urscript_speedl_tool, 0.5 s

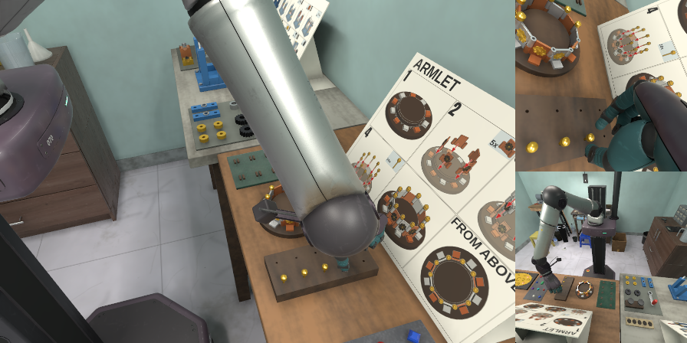R 116 480 344, 10 99 -4, 37 0 93, 10, tips 15 29 125, 15 65 126, 6 43 74, -10 40 66, -21 39 59. Base. Camera 525, -4 64 77, 100 7 0

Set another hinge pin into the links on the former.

speedl(in_tool([0.002, 0.001, 0.010, 0.00, 0.00, 0.00]), a=5)
rq_move(252)
set_thumb([0.000, 0.012, 0.000])
set_index([0.003, -0.012, 0.000])
set_middle([0.000, 0.000, 0.000])
set_ring([0.000, 0.000, 0.000])
set_little([0.000, 0.000, 0.000])
set_base([0.000, 0.000, 0.000])
